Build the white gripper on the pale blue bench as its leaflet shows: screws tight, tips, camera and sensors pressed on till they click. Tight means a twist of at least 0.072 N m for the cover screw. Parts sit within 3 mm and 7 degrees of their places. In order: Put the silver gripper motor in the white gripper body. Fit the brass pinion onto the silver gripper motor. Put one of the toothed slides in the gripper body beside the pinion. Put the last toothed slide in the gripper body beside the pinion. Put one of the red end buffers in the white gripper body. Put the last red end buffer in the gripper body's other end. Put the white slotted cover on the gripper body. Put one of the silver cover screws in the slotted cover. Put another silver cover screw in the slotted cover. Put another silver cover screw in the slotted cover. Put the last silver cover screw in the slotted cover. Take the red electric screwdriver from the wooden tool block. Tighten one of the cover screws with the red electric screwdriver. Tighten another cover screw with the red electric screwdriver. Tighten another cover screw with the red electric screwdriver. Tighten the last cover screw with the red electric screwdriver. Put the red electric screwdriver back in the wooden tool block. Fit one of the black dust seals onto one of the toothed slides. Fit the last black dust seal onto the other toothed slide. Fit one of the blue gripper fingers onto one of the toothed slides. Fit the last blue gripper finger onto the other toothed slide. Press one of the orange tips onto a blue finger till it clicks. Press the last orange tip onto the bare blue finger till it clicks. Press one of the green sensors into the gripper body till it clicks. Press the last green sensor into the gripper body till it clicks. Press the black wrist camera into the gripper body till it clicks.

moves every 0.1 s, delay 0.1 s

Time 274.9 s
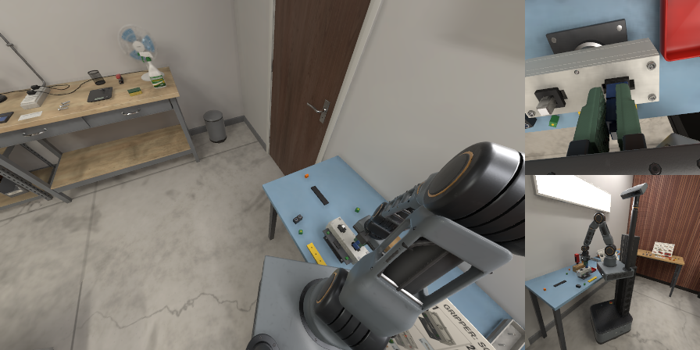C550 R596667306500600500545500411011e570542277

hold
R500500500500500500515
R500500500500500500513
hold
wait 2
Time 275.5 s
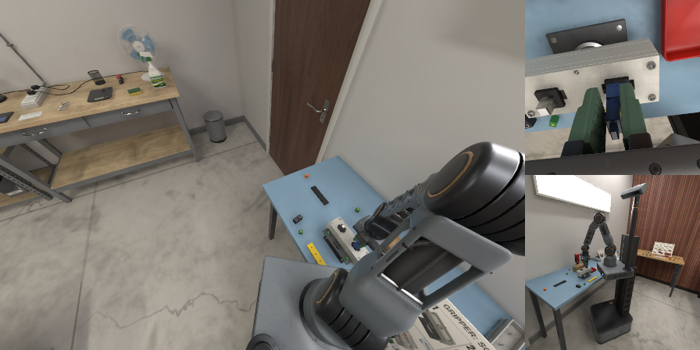C550 R596667306500600500545500411022e570542277

hold
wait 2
R500487500
R502475500500500500514
R507468501500504500500
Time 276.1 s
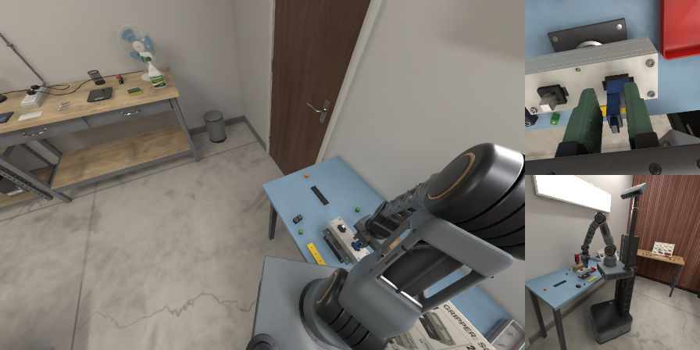C550 R596664306500600500545500411024e569541275

R515469503500511500500
R529473506500521500500
R541477505500530500500
R540480497500535501500
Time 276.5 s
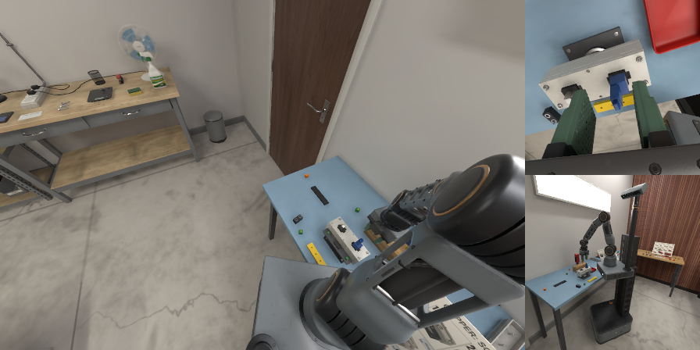C550 R605651308501600500525500403038e564538268

R530481487500535501500
R515480477500534500500
R506481473499533499500
R512483479499532499500
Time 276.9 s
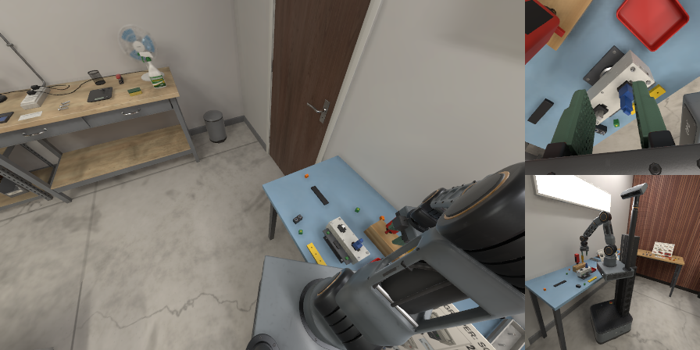C550 R615643302500600501475501403038e565538265

R524486491500527500500
R539492507500516500500
R548498519
R553501525499501500500
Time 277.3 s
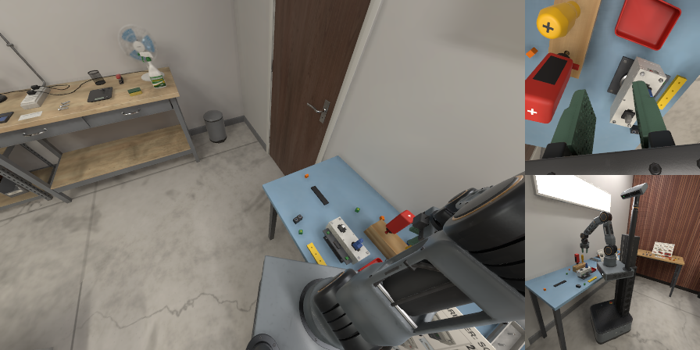C550 R627638300500600500446500416038e566538264

R554501526
R553502526
R551506525
R544514522
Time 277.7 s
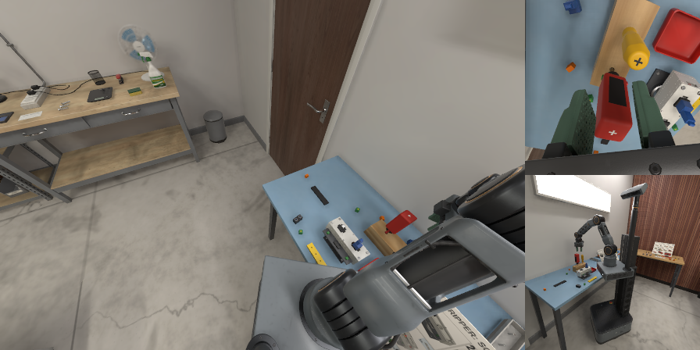C550 R649639311499600500445499416038e583545273

R537522517
R525529512
R515534508
R507537504
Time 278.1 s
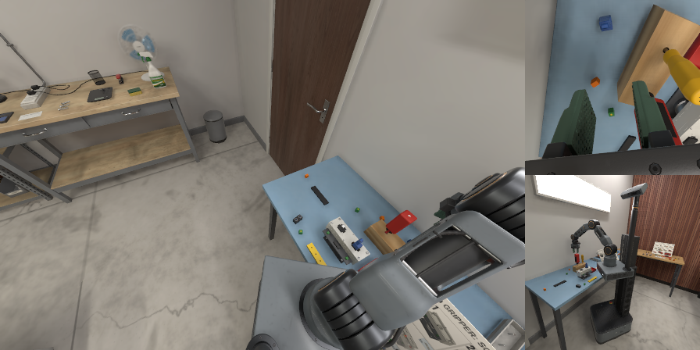C550 R662648317499600499446499416038e597557281

R503538502
R501538500
R500538500
R499538500
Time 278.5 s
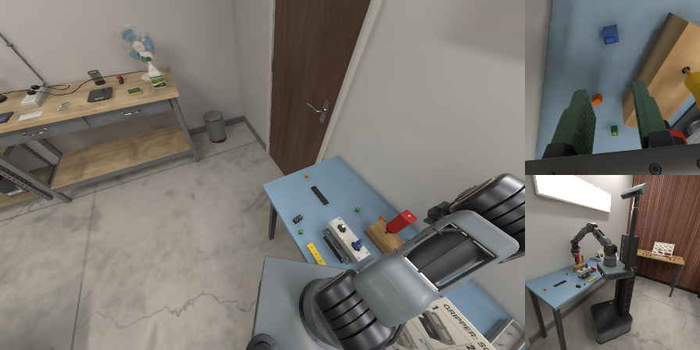C550 R664664318500600500446500416038e603564284

R500537500
R500534500
R501529501
R500518501
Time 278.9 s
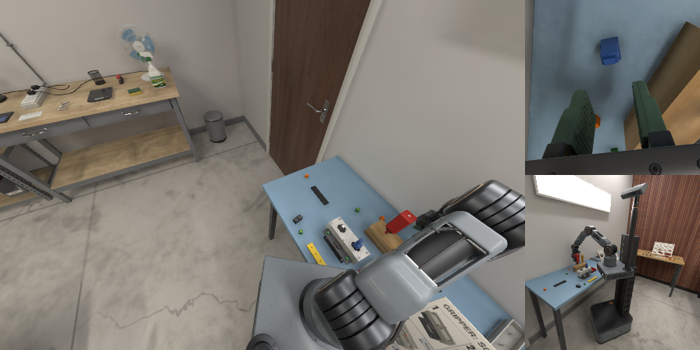C550 R664679318500600500446500416038e608572287

hold
hold
hold
R508504493
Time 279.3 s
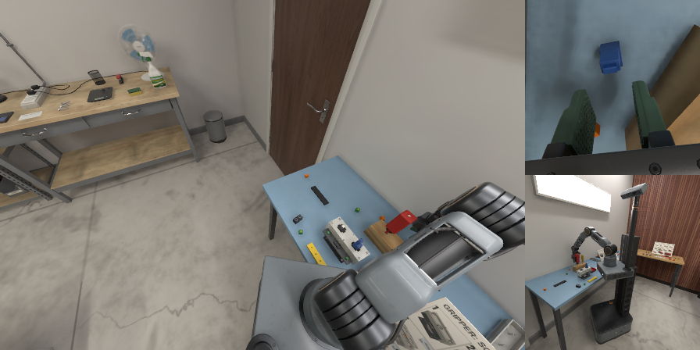C550 R664682318500600500446500416038e610575288

R515509488
R515514487
R511517492
R507518495
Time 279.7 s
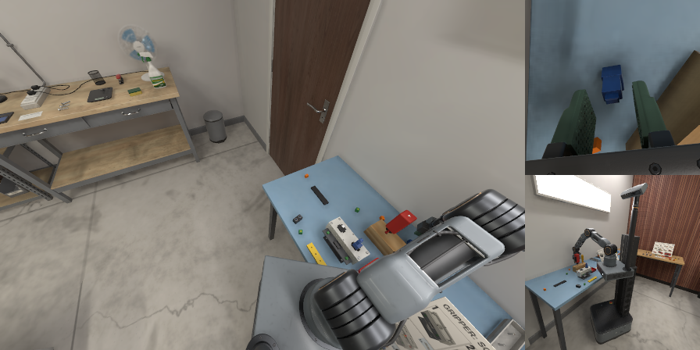C550 R668686314500600500446500416038e613578286

R506518496
R504511498
R501504499
hold
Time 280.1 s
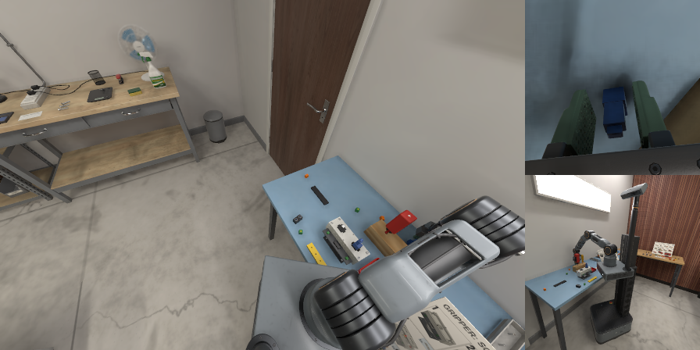C550 R671692313500600500446500416038e616584286

R500500500500501500462
hold
hold
hold
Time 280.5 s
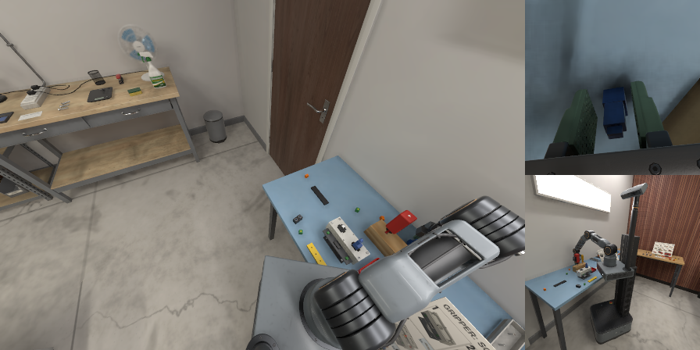C550 R671692313500600500445500416031e616584286

hold
hold
hold
hold
R500484500
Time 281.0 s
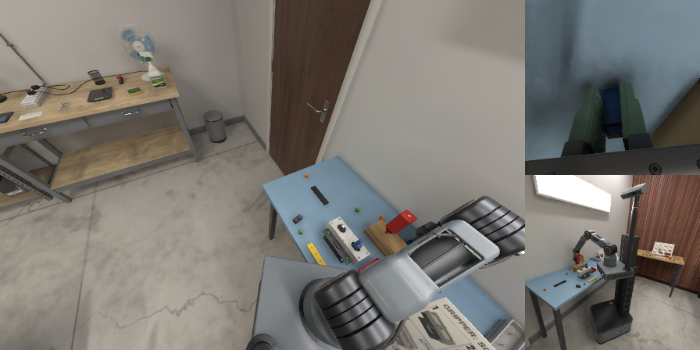C550 R671692313500600500445500416017e616584286

R500468500
R499453499
R498448499
R499444500
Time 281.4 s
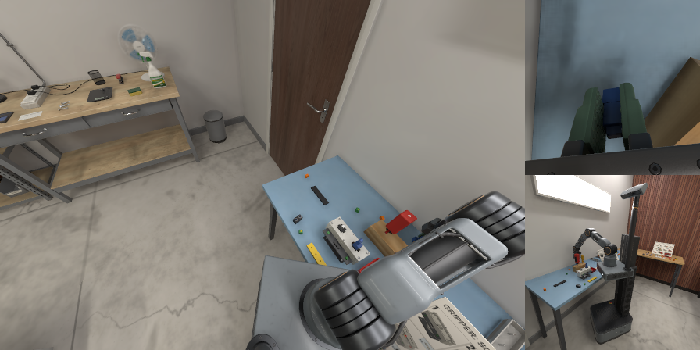C550 R671681313500600500445500416017e613577285

R499443500
R499442500
R500443500
R500443500
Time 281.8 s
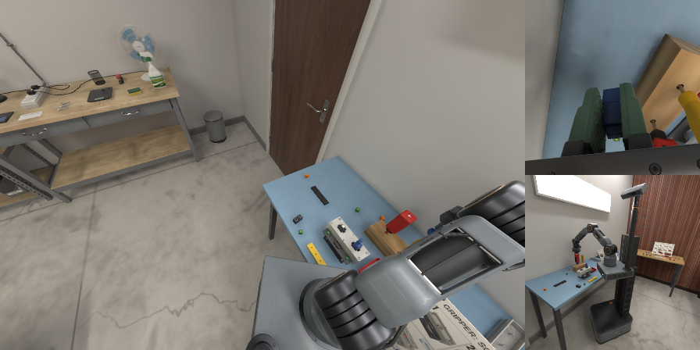C550 R670658313500600500445500416017e605564281

R498444500
R491446497
R482451492
R469464486
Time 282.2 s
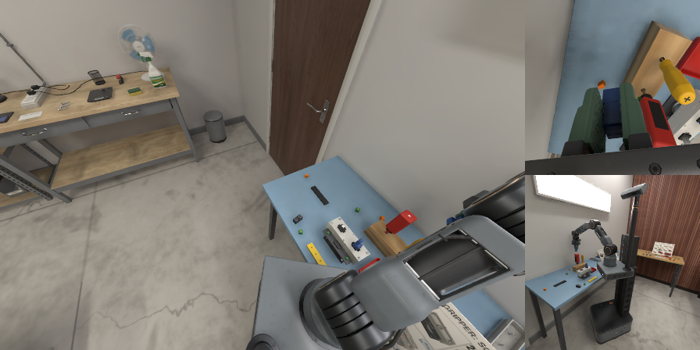C550 R669634312500600500445500416017e597555277

R459479481
R452491477
R449499477
R449510488500504500500
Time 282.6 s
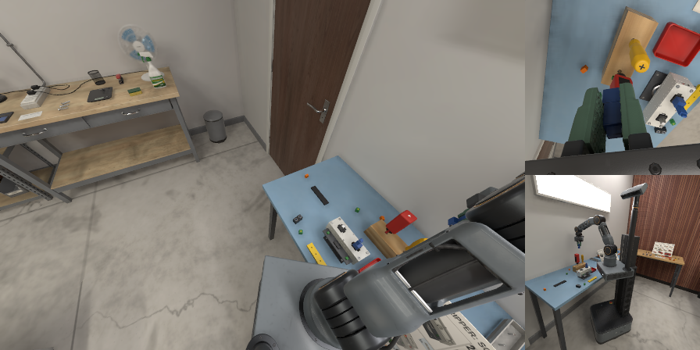C550 R653623305500600500445500416017e582544270

R450518502500508500500
R452524512500511501500
R453525515500513501500
R453526516500513501500
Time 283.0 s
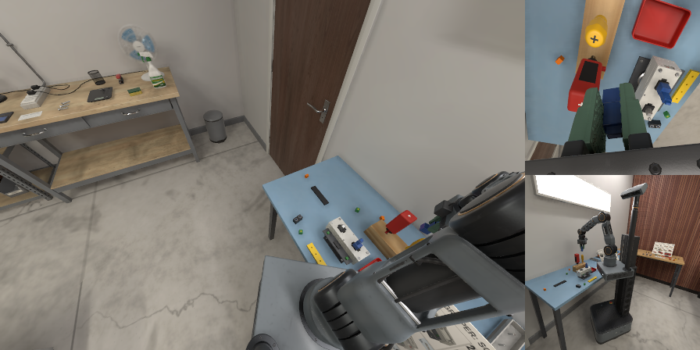C550 R633630304501600500437500422017e569539265

R453526518500513500500
R455527520500513500500
R457528522501513500500
R457528522501513501500
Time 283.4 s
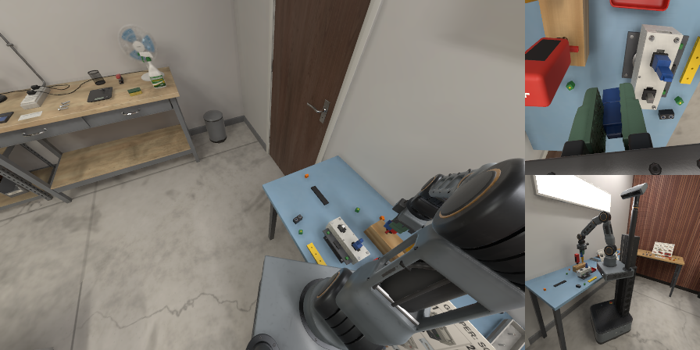C550 R613641311501600499424500435017e564538267

R455526520501513501500
R454525514500512500500
R457525508500511500500
R472526503
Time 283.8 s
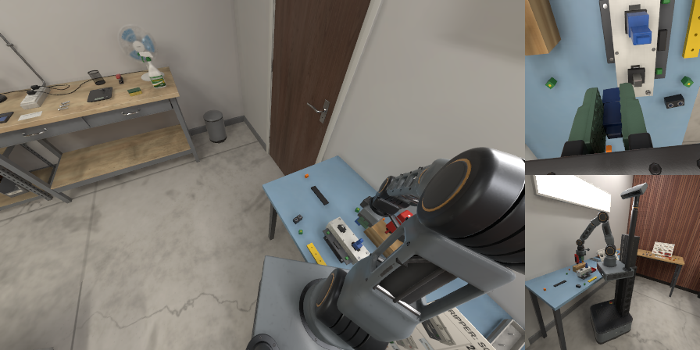C550 R595652318501600499413500450017e563539272

R489525501501503501500
R499516501
hold
hold
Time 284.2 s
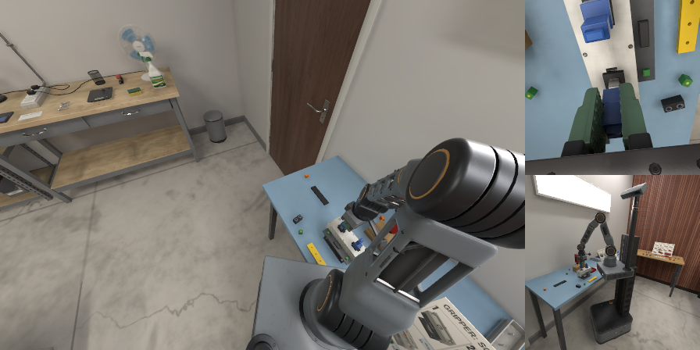C550 R587661319500600500410500456017e564541278

hold
R501505501
R500509502
R500507501
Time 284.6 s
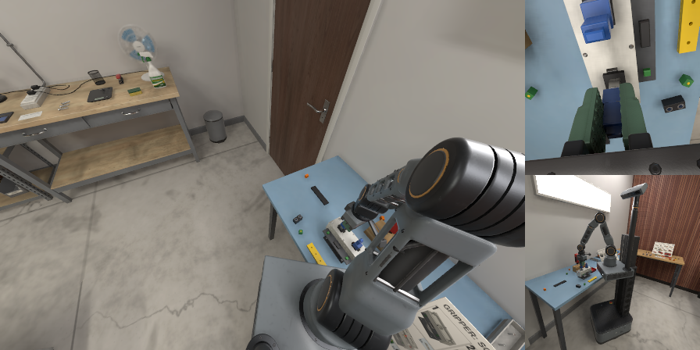C550 R588662320500600500410500456017e565541279

hold
R500500500501500500500
hold
hold
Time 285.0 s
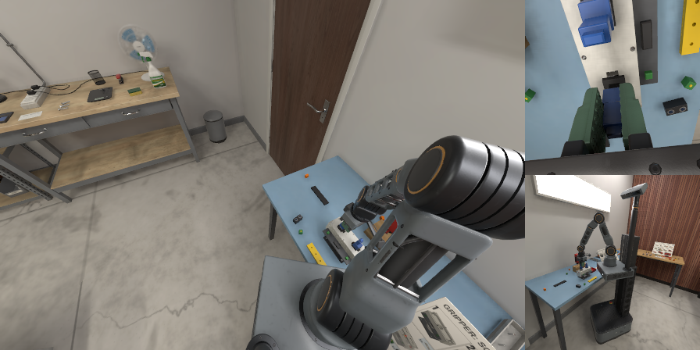C550 R588664320500600500410500456017e566542281

R500503500
R500506499
R501508499
R501508499
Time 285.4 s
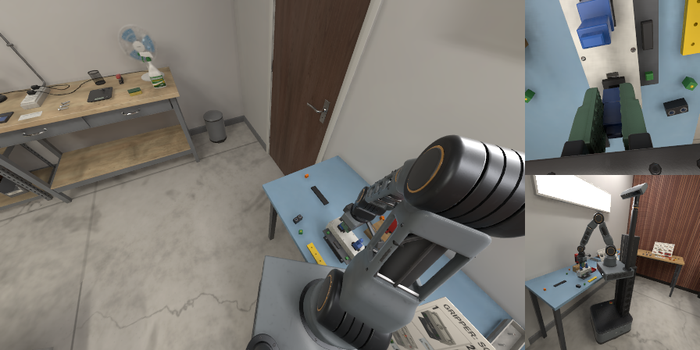C550 R588665320500600501410500456017e566542282

R500505499
hold
hold
R500501499499499500515
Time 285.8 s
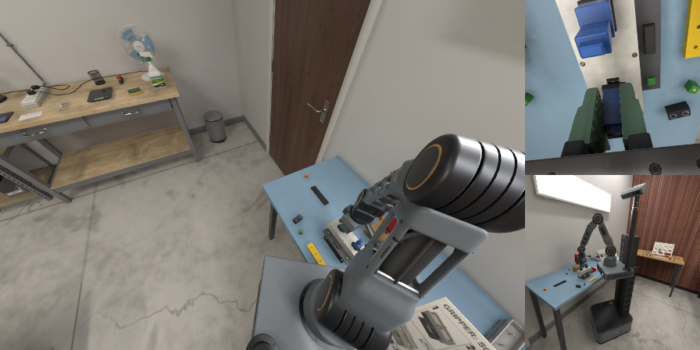C550 R588667319500600501410500456017e567543283

R500501499499499500513
R500501500500500500500
hold
hold
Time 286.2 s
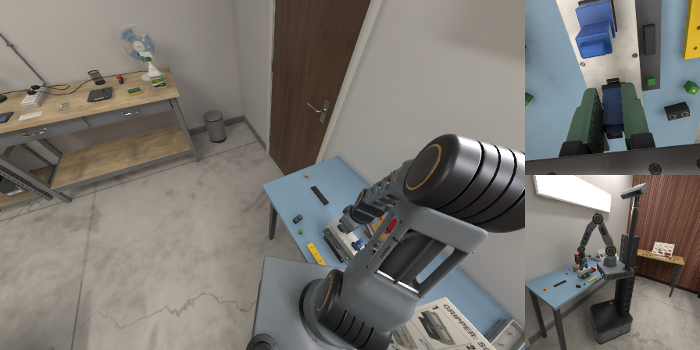C550 R588667319500600501410500456024e567543283

hold
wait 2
R500488500
R501476500500500500503
R505470501500502500500
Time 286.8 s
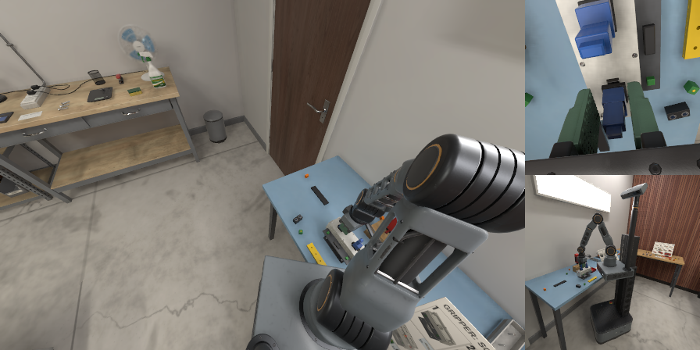C550 R588666319500600501410500456030e567543282

R512474504499504500500
R528483512498508500500
R543492517497513500500
R552497520497515500500
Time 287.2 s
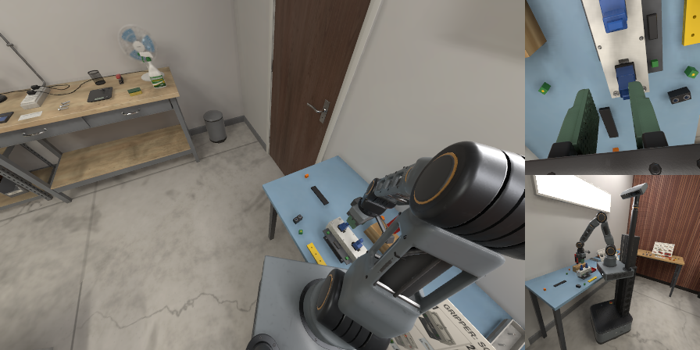C550 R593655322500600500408500461033e565540276

R553497520497515500500
R552497520497515499500
R552497520497516499500
R552498520497516499500
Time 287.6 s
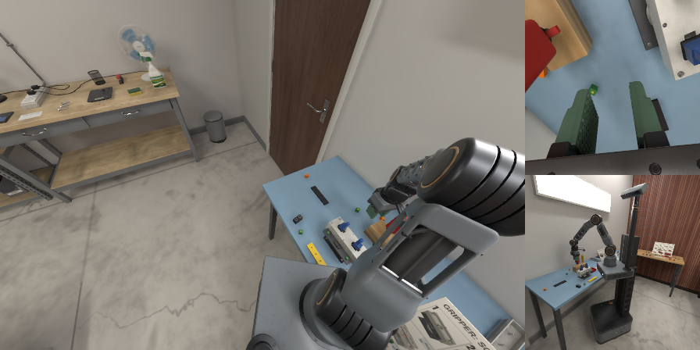C550 R615654330499600495402499482033e576546285

R553499520497515499500
R550505519497514499500
R546512518498513499500
R535521514498511499500
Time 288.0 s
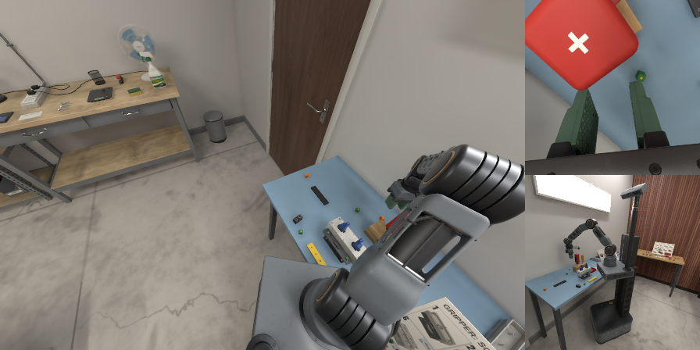C550 R636654338498600491400499504033e588557293

R524527510499507499500
R513533506500504499500
R507535504500502499500
R502537502
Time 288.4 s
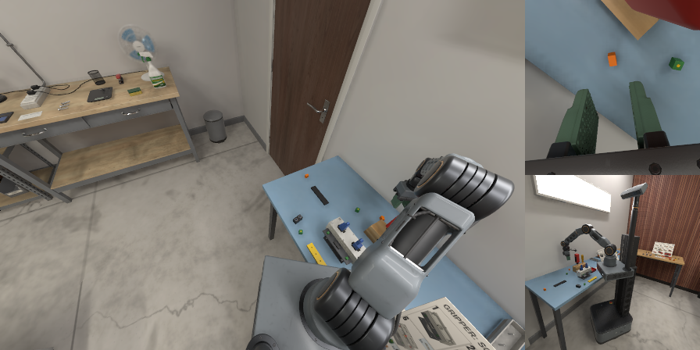C550 R647664343498599489401500516033e597569299

R500537501
R500538500
R500537500
R500534499
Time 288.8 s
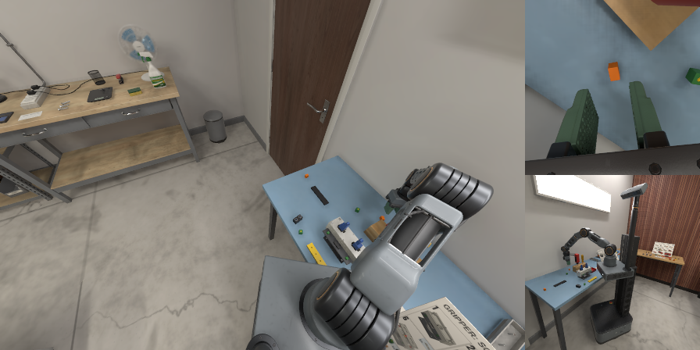C550 R648679343498599489401500517033e601578303

R500528500
R500516500
hold
hold
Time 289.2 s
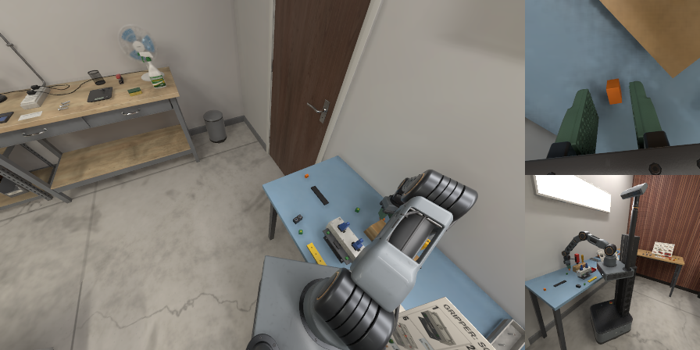C550 R648691343498599489401500517033e603585305

R500500500
R500501500
R499506499
R498511498500499500500
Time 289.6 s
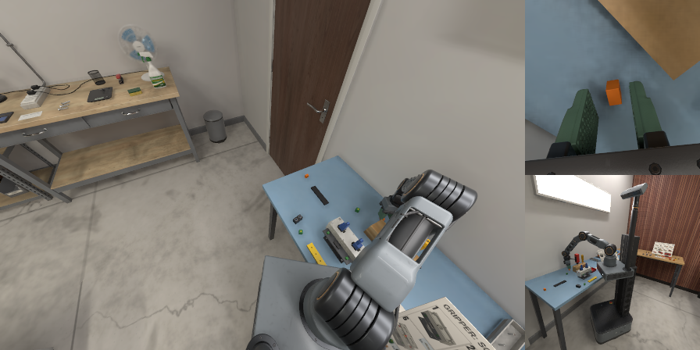C550 R648691343498599489401500517033e603585305

R499513498
R499511499
R500507499
hold
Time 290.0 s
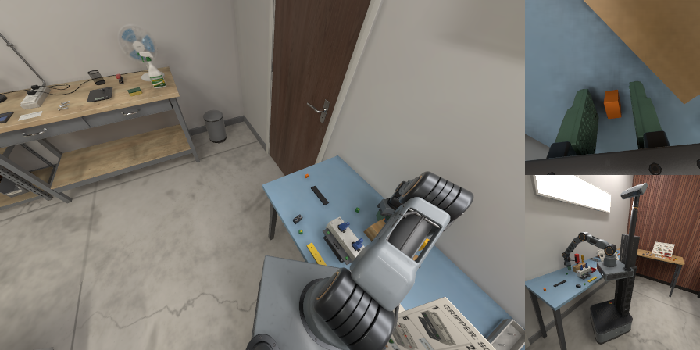C550 R648696343498599489401500516033e604588305

hold
R500499500500500500467
hold
hold
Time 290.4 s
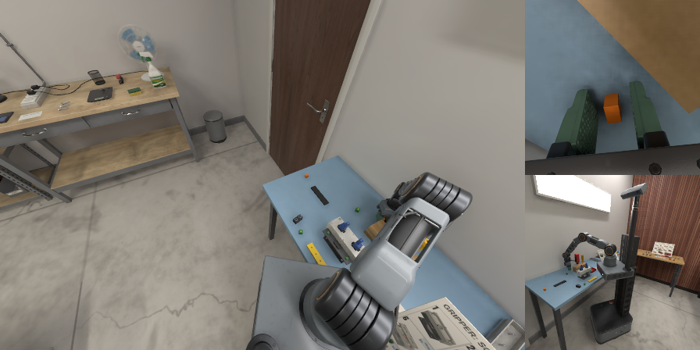C550 R648696342498599489401500516033e604588306

hold
hold
hold
hold
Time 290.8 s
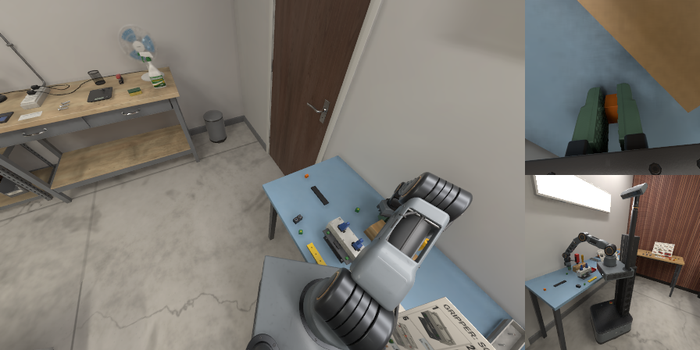C550 R648696342498599489401500516012e604588306

hold
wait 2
R500485500
R500468500
R500452500
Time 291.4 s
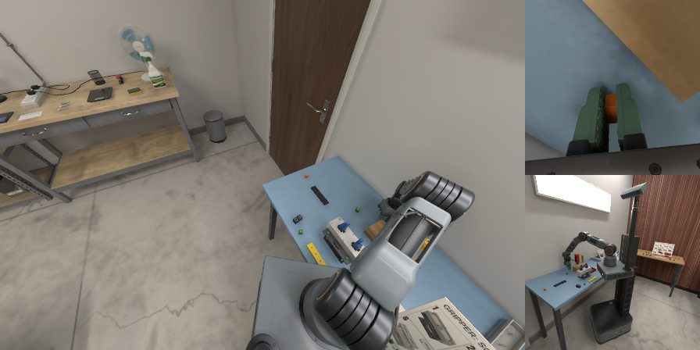C550 R648692342499599489401500516012e604587305

R499446500
R500442500
R499443499500498500500
R493445497500492500500
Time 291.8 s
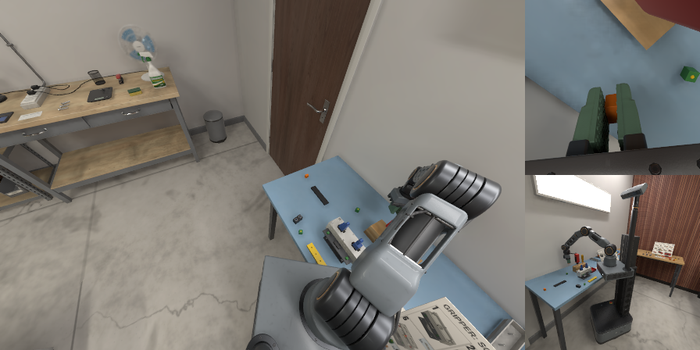C550 R648670342499599489401500516012e599573301

R485450495499485501500
R476462493499476501500
R471476490500469500500
R468488489500466500500
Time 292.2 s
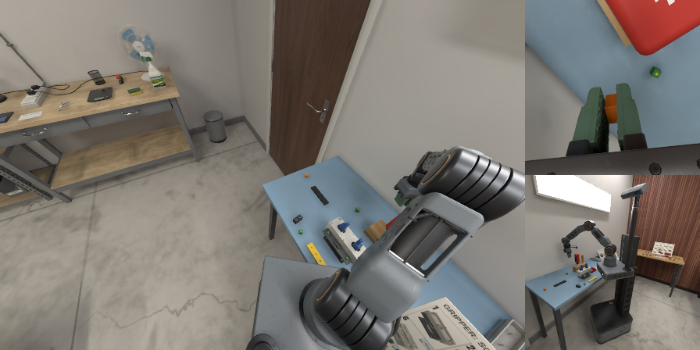C550 R640652340501599489401500489012e590560294

R467494489499465500500
R467498489499465500500
R467500489500465500500
R466500489500465501500
